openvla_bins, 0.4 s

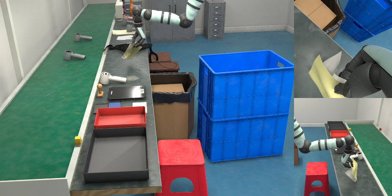R -90 -371 2341, -57 78 28, 82 48 33, 0, tips 16 38 125, 21 52 126, 5 50 126, -11 47 122, -28 48 109. Base. Camera 792, -4 -91 -42

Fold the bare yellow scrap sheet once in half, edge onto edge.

110 148 140 128 130 129 0 128 128 128 128 128 128 128 128 128 128 128 128 128 128 128 128 128 128
